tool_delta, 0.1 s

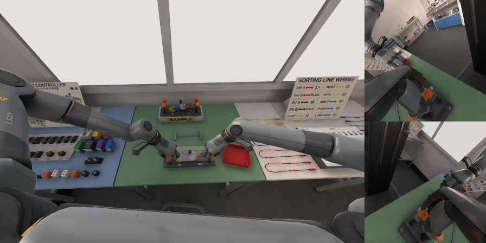R 155 606 255, 1 100 -1, -95 1 -31, 20, tips 17 28 123, 25 66 125, 6 64 124, -13 40 61. L -70 605 247, -1 100 1, -97 -1 26, 32, tips 17 -22 124, 26 -72 125, 6 -69 124, -13 -42 57. Base. Camera 1505, 0 78 62, 100 0 0

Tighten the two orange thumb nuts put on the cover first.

R500500500500499548485t502510497i499493498m500497499r500500498 L501500500500499452501t500501500i500500499m500499500r500500506 B500500500
